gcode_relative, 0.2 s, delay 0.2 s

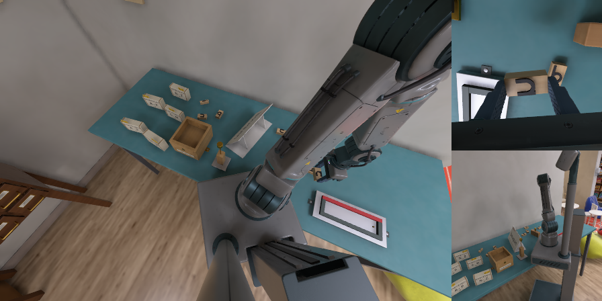R 102 -300 127, -2 2 -100, 93 -36 -3, 55. Base. Head -12 63. Camera -15 137 746, 44 -9 -89, -21 -98 0

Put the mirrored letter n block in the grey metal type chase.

G91 G1 X-47.9 Y-8.8 Z-17.7 A0.6 B1.9 C-5.1 S45.0
